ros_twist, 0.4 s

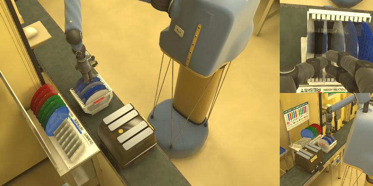R 559 -423 222, 2 8 -100, 19 98 9, 0, tips 0 -9 176, 15 8 178, -15 8 177. Base. Camera 1188 581 1811, -41 -36 -84, -68 73 2

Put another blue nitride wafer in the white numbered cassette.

twist: {linear: {x: -0.001, y: 0.001, z: -0.009}, angular: {x: 0.00, y: 0.00, z: 0.00}}
gripper: {position: 0.000}
thumb: {thumb_x: 0.000, thumb_y: 0.000, thumb_z: 0.000}
index: {index_x: 0.000, index_y: 0.000, index_z: 0.000}
middle: {middle_x: 0.000, middle_y: 0.000, middle_z: 0.000}
cmd_vel: {linear: {x: 0.000, y: 0.000}, angular: {z: 0.000}}
